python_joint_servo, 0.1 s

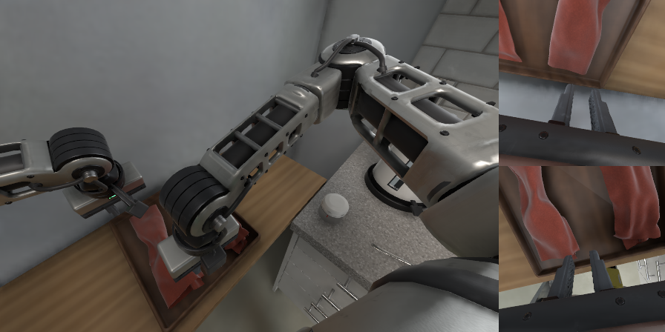R joints 95 16 -105 129 -102 71 -83, 261 5 70, 6 12 -99, 31 -95 -10, 23. L joints 86 37 -96 113 -115 91 -80, 447 154 79, 29 19 -94, -40 91 6, 23. Torso joints 483. Base. Head -22 45. Camera 115 -31 449, 66 -27 -71, -38 -93 0
right.servo_j([1.655, 0.278, -1.837, 2.258, -1.775, 1.244, -1.443])
right.gripper.move(0.023)
left.servo_j([1.503, 0.652, -1.671, 1.969, -2.009, 1.581, -1.395])
left.gripper.move(0.023)
torso.move(0.483)
base.move(0.000, 0.000, 0.000)
head.move(-0.384, 0.785)

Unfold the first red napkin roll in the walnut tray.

right.servo_j([1.640, 0.270, -1.857, 2.251, -1.815, 1.220, -1.505])
left.servo_j([1.490, 0.551, -1.678, 1.868, -2.011, 1.587, -1.394])
head.move(-0.383, 0.785)
